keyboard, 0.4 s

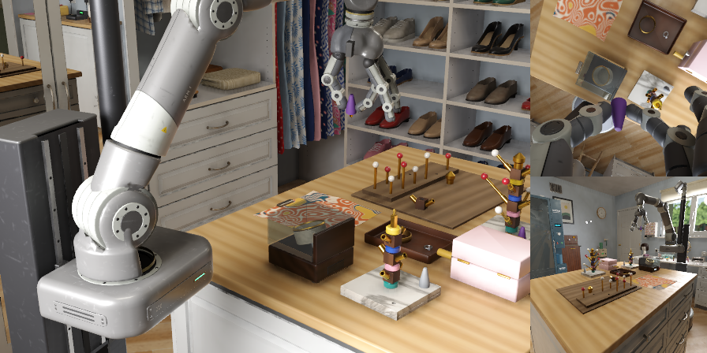R 186 401 1586, -5 99 12, 93 9 -37, 16, tips 0 -21 176, 30 94 176, 0 19 177, -30 95 177. Base. Camera 823, -1 34 94, 100 2 0

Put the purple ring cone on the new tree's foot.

> d12 f18 s28 k1 e16 j2 x15
